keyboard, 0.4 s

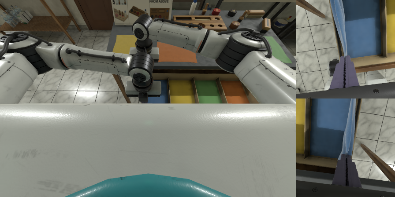R -16 472 366, 0 100 0, -100 0 1, 2. L -18 470 186, 0 100 0, 100 0 -1, 2. Base. Head 0 66. Camera 1262, 0 91 41, 100 0 0

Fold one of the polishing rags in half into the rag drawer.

R> d1 f3 x1 L> d2 f4 x2
